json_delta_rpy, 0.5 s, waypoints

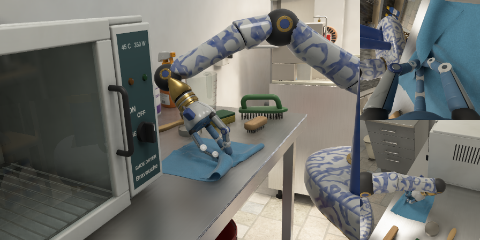R 89 436 24, -56 -42 -71, 56 44 -70, 4, tips 0 -8 147, 9 6 147, -9 6 147. Camera -704 714 374, 93 -20 -30, -23 -97 -7

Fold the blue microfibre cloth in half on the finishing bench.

{"arm": {"position": {"x": 22.5, "y": 26.5, "z": 0.0}, "rotation": {"roll": 0.2, "pitch": -0.4, "yaw": 0.1}, "grip": 0.01, "thumb": {"thumb_x": 0.0, "thumb_y": 1.5, "thumb_z": -0.7}, "index": {"index_x": -0.6, "index_y": -0.7, "index_z": 0.3}, "middle": {"middle_x": 1.0, "middle_y": -0.9, "middle_z": -0.4}}}
